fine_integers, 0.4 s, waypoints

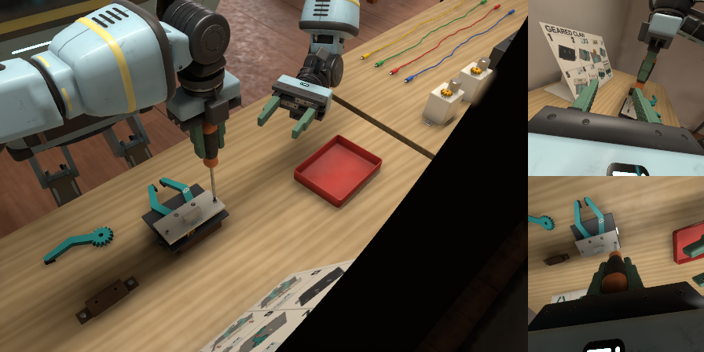R 373 124 204, 2 0 -100, -6 100 0, 29. L 396 261 198, 42 -91 0, -91 -42 -1, 60. Base. Camera 838 -115 688, -53 42 -74, 60 80 2
37339,12429,20373,-922,31235,-53,2883,39590,26120,19818,15214,-9784,15254,6028,0,0,0

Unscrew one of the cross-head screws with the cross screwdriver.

37240,12291,20174,-13805,28160,-48,0,39563,26101,19721,15229,-9786,15235,6029,-4,0,0
